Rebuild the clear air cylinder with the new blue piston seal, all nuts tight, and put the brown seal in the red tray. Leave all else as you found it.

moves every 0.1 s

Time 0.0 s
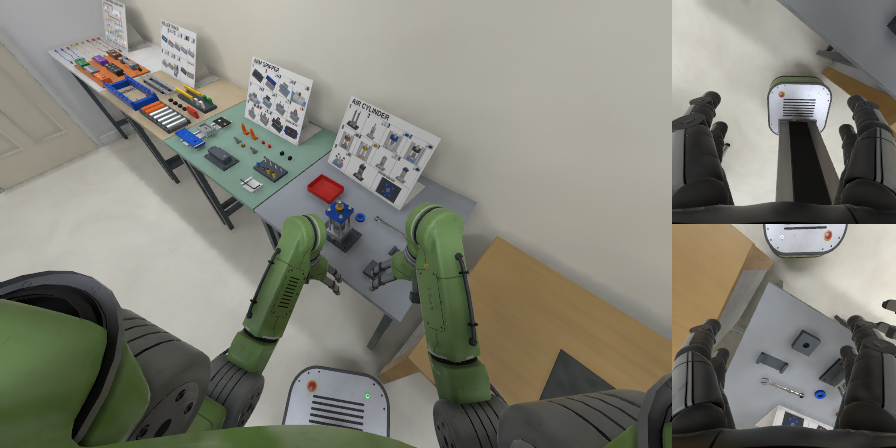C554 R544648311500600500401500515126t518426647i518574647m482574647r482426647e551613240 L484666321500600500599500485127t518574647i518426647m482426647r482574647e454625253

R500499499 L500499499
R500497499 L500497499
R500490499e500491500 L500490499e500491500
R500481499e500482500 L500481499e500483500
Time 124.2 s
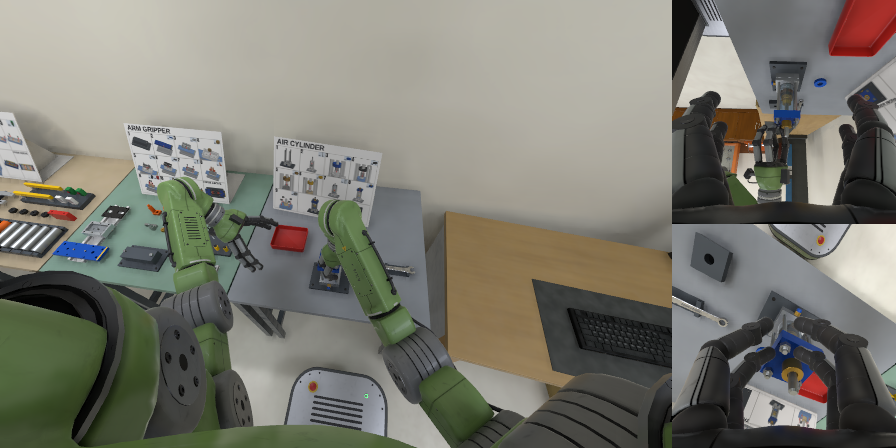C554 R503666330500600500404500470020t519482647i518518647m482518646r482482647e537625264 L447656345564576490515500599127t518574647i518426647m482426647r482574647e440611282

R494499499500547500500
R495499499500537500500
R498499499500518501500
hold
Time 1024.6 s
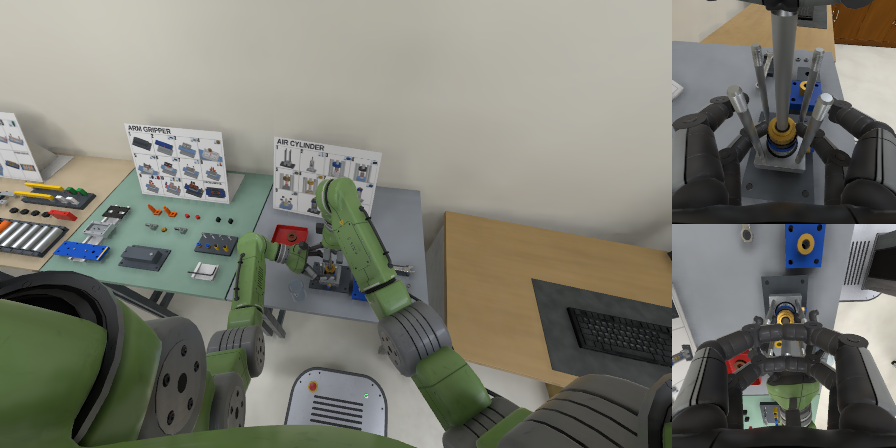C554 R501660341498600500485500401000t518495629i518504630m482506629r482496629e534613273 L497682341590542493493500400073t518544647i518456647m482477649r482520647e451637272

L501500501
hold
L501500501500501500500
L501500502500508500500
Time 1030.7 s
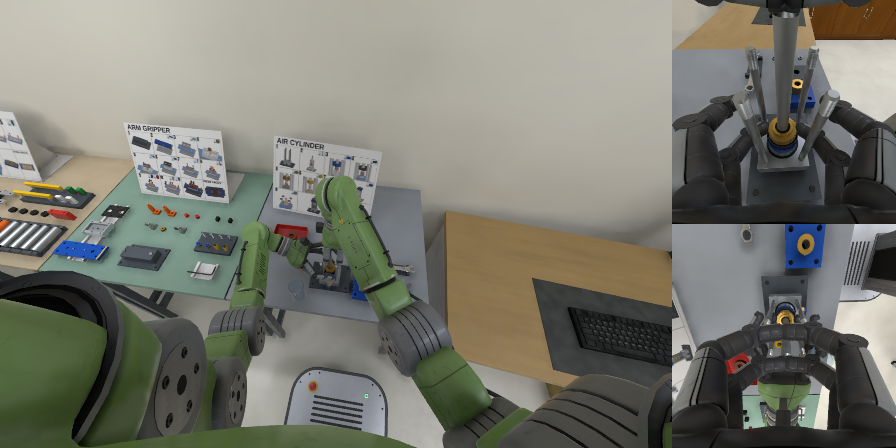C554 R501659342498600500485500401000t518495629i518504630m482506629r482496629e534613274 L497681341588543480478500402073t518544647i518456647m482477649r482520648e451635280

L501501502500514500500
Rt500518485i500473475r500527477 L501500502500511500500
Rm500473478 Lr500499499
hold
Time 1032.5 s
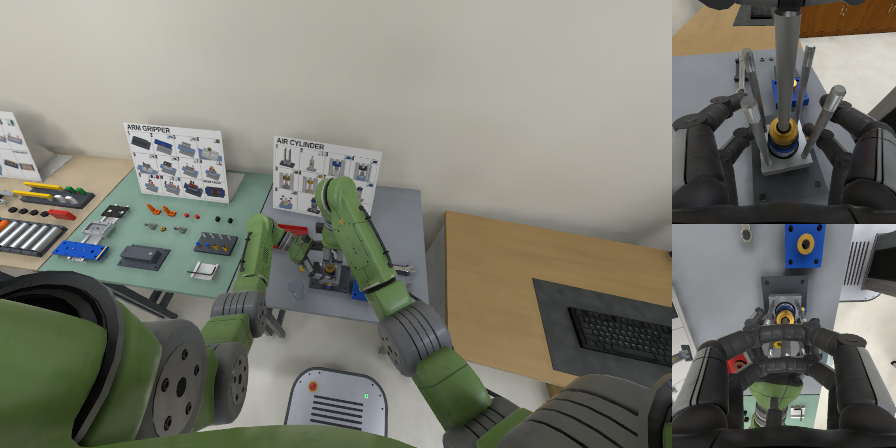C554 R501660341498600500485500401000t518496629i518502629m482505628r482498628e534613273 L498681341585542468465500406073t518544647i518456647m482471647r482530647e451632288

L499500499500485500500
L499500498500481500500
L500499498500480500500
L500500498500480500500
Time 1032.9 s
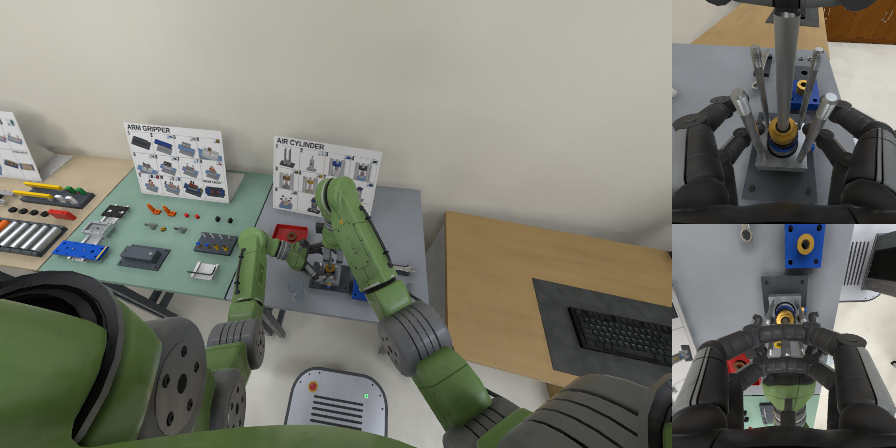C554 R501660341498600500485500401000t518496629i518502629m482504628r482498628e534613273 L497681342590543492492499400073t518544647i518456647m482471647r482530647e451636274

L500500499500482500500
L501500500500488499500
L501500500
hold
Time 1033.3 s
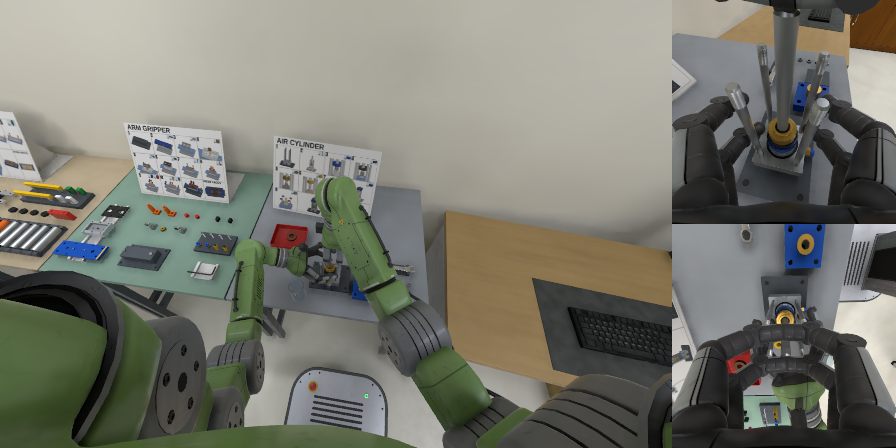C554 R501660341498600500485500401000t518496629i518502629m482504628r482498628e534613273 L497681342590543505506499400073t518544647i518456647m482471647r482530647e452638264

hold
Lm500511500r500488500
L500500500
Lm500510500
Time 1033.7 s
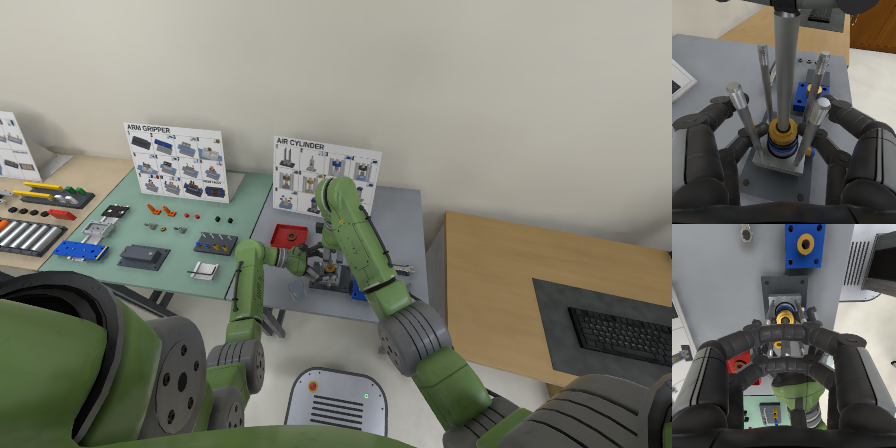C554 R501660341498600500485500401000t518496629i518502629m482505628r482498628e534613273 L497681342590542505506499400073t518544647i518456647m482476647r482522648e452638264

Lm500511499r500494499
Lm500515498r500490498
Lr500487496
Lr500483494
Lr500480493
hold
Lr500480493
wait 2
L501500500500507500500
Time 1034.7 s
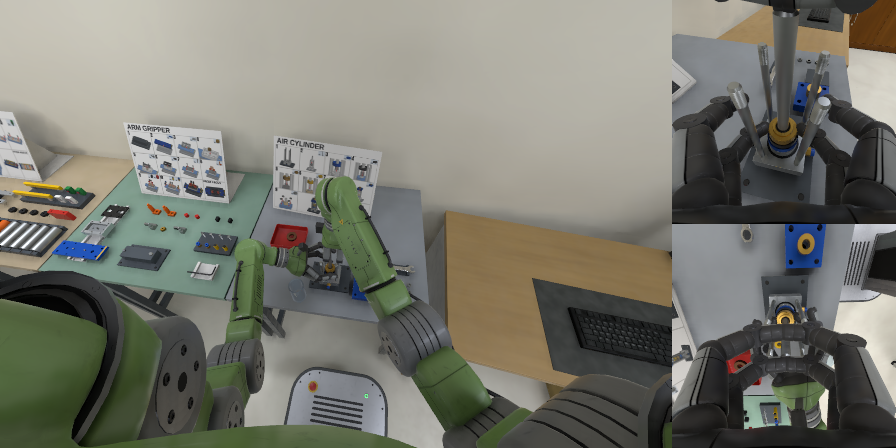C554 R501660341498600500485500401000t518496629i518502629m482504628r482498628e534613273 L497681342590542504505499400073t518544647i518456647m482477649r482521647e452638264

L501500501500514500500
L500500501500511500500
Rt500517486m500473479r500526479 Lr500499500
Lr500499499
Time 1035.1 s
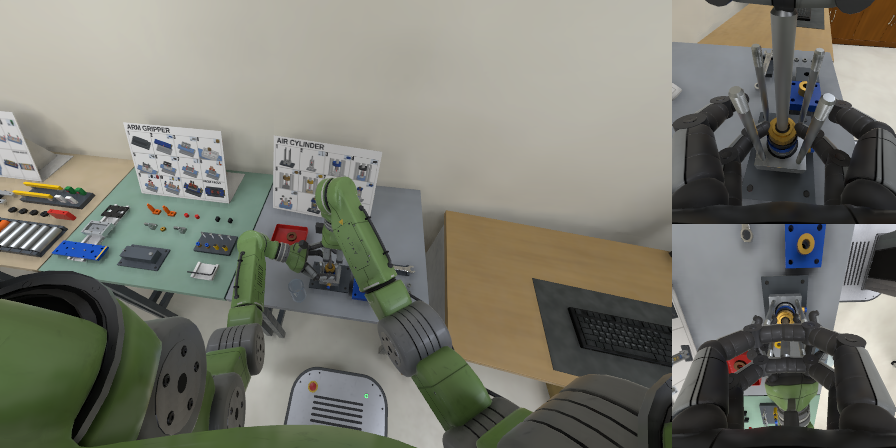C554 R501660341498600500485500401000t518496628i518502629m482504627r482499627e534613273 L497681341590542493492499400073t518544647i518456647m482478649r482519647e451637272

L500500500r500497499
Ri500474476 L500501500500502501500r500494497
L500501500500508501500r500491496
L500500500500514500500r500488495
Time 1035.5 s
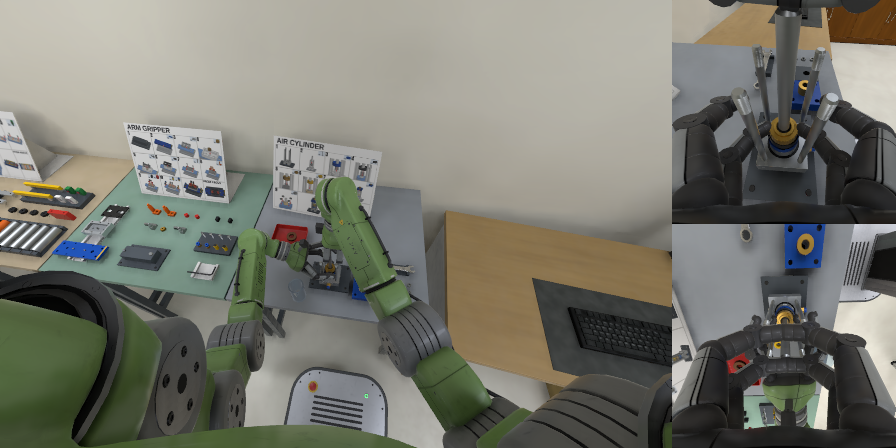C554 R501660341498600500485500401000t518496628i518502629m482504627r482499627e534613273 L497681342590543489488500401073t518544647i518456647m482480648r482521647e451636275

L500500500500511500500
hold
R502509498m500473481r500525481 Lr500499502
Lr500498502
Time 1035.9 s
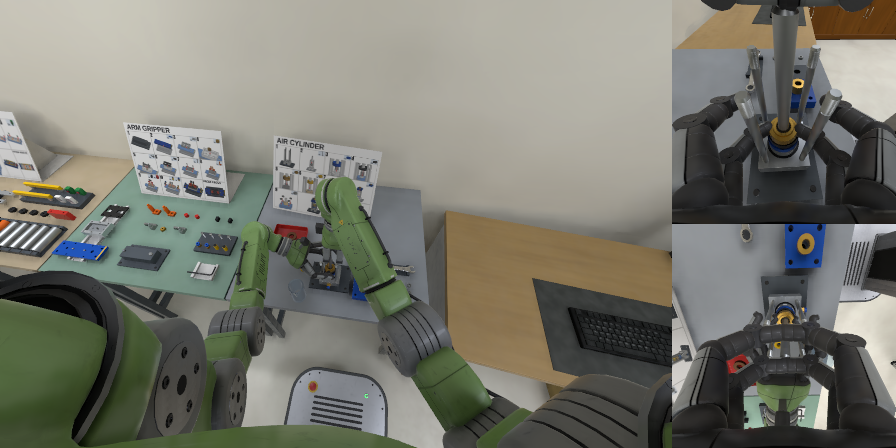C554 R501660341498600500485500401000t518496628i518502628m482504626r482499626e534613273 L497681341588543480478500402073t518544647i518456647m482481648r482519646e451634280

L500500500500502500500r500497503
L501500501500508500500r500495501
L501500501500513500500r500493499
L501500501500511500500r500491496
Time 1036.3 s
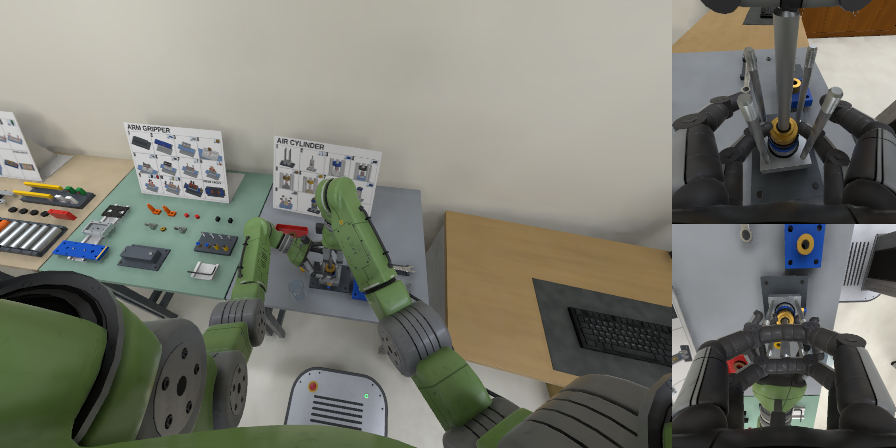C554 R501660341499600500485500401000t518496628i518502628m482504626r482499626e534613273 L498681342586543472469500405073t518544647i518456647m482481648r482522650e451632286

Lr500492496
hold
Lr500490496
Lm500491500r500499497
Lm500487500r500503498
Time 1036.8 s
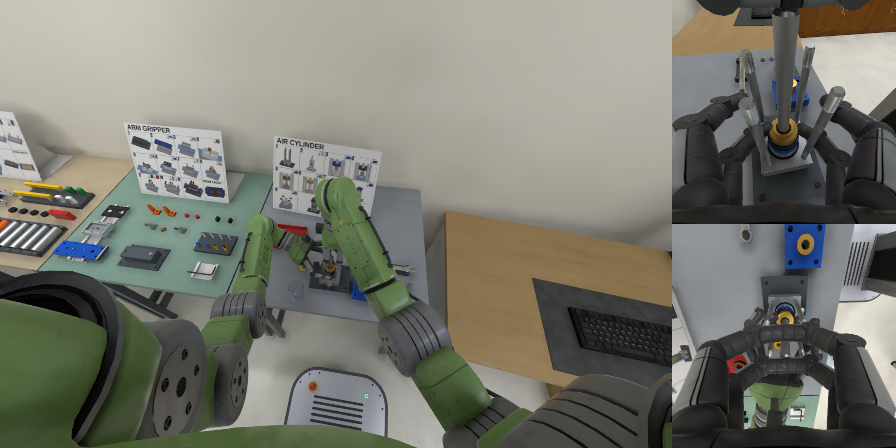C554 R501660341499600500485500401000t518496628i518502628m482504626r482499626e534613273 L498681341585543469465500406073t518544647i518456647m482481648r482522648e451632288

Lm500487500r500508500
Lm500491500r500512502
Lm500499500r500511503
Lm500503500r500504502
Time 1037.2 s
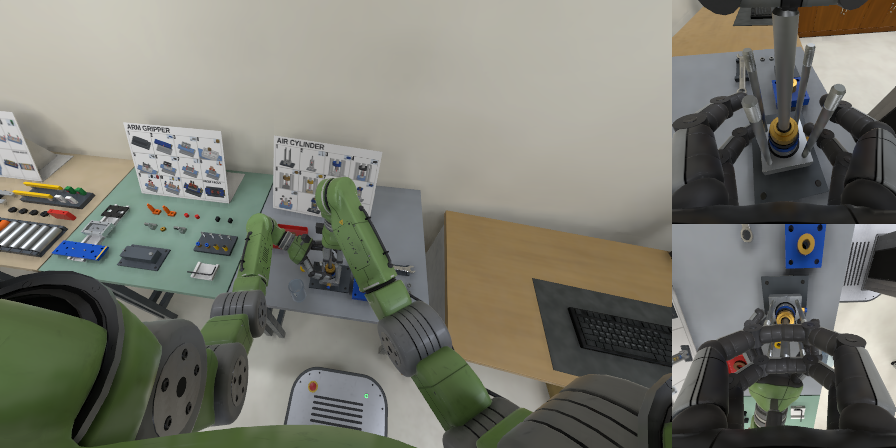C554 R501660341499600500485500401000t518496628i518502628m482504626r482499626e534613273 L497681341585543468465500406073t518544647i518456647m482468648r482531648e451631288

Lm500503499r500498500
Lr500495498
hold
Lm500500499
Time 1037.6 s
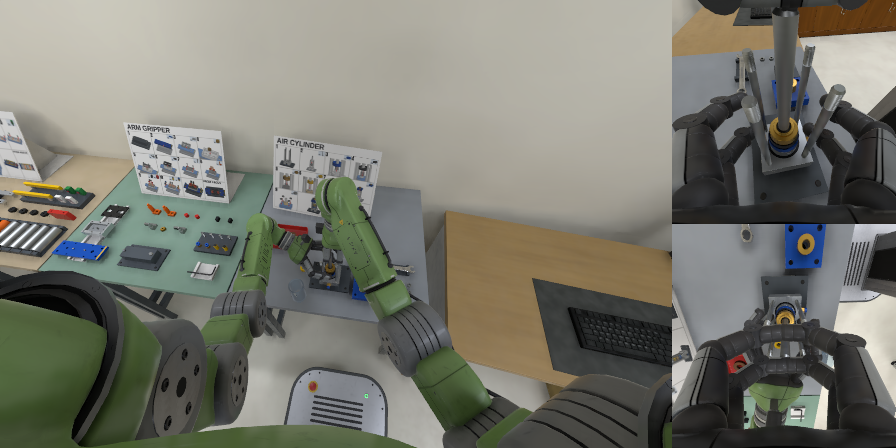C554 R501660341499600500485500401000t518496628i518502628m482504626r482499626e534613273 L497681341585543468465500406073t518544647i518456647m482471647r482530648e451631288

hold
hold
L500500499499492500500
L500500498499485500500
L500500497500481500500
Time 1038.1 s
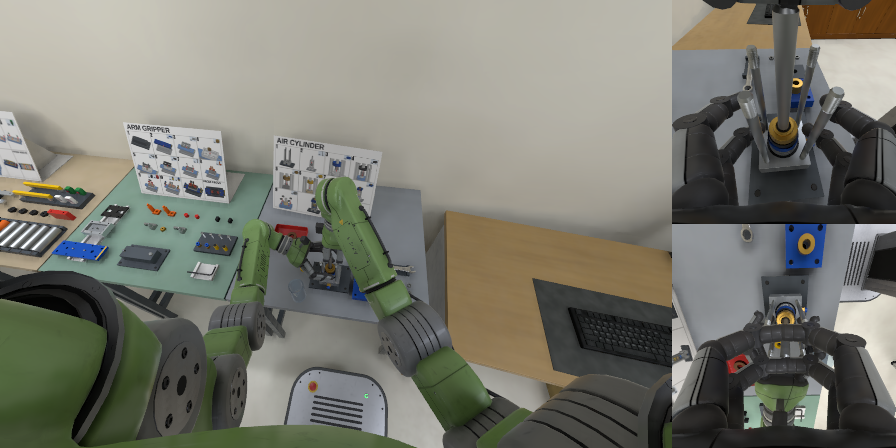C554 R501660341499600500485500401000t518496628i518502628m482504626r482499626e534613273 L497681341588543479478499403073t518544647i518456647m482471647r482529647e451633282

L500500498500480500500
L500500498500480500500
L500500499500482500500
L501500499500488499500
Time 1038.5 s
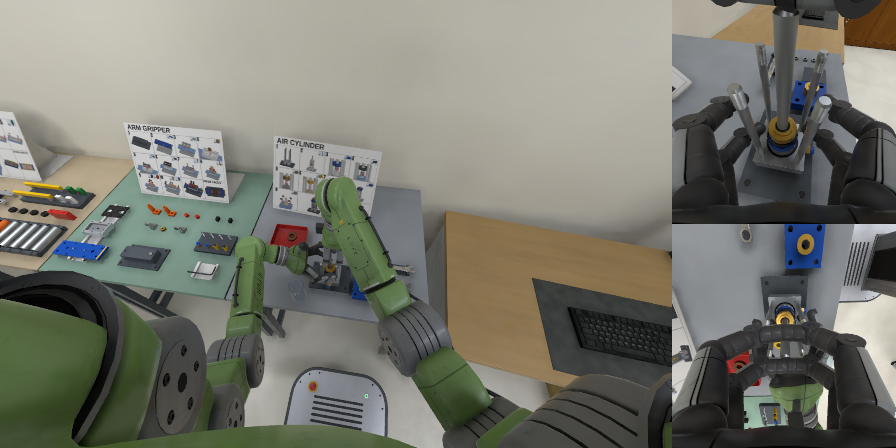C554 R501660341499600500485500401000t518496628i518502628m482504626r482499626e534613273 L497681342590543503504499400073t518544647i518456647m482471647r482529647e452637267

hold
hold
hold
Lm500509500r500490500
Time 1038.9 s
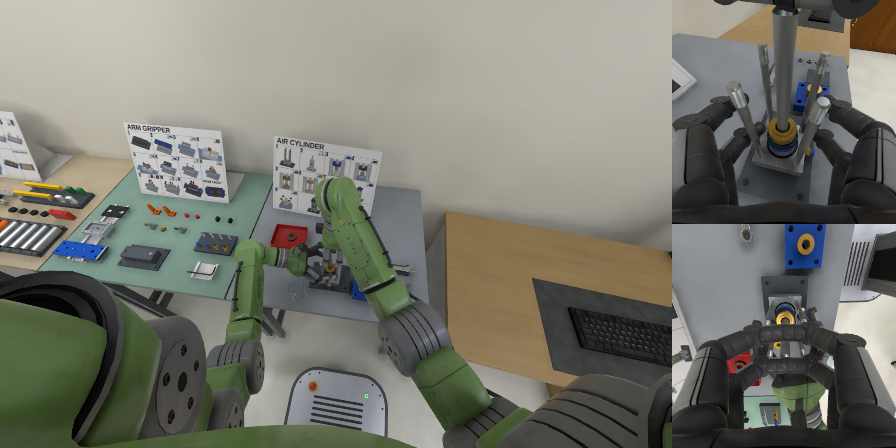C554 R501660341499600500485500401000t518496628i518502628m482504626r482499626e534613273 L497681342590542505506499400073t518544647i518456647m482471647r482529647e452638264

Lm500512500r500488500
Lm500512500r500488500
Lm500511500r500489499
Lm500512500r500486498
